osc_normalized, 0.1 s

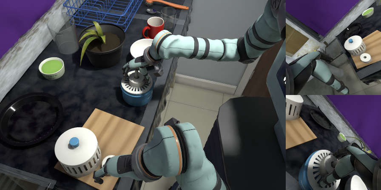R 398 -334 98, 0 0 -100, 97 -26 0, 77, tips 12 -6 105, 18 84 105, 3 84 106. L 395 89 242, 0 0 -100, -100 0 0, 81, tips 13 10 103, 18 -89 104, 3 -89 105. Base. Camera 341 273 768, 4 -62 -78, -100 -5 0

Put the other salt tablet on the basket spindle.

[0.001, 0.001, 0.014, 0.000, 0.000, 0.000, -0.92, 0.000, 0.000, 0.000, 0.000, 0.000, 0.000, 0.000, 0.000, 0.000, 0.000, 0.000, 0.000, 0.000, 0.000, 0.000, -1.00, 0.000, 0.000, 0.000, 0.000, 0.000, 0.000, 0.000, 0.000, 0.000, 0.000, 0.000, 0.000]
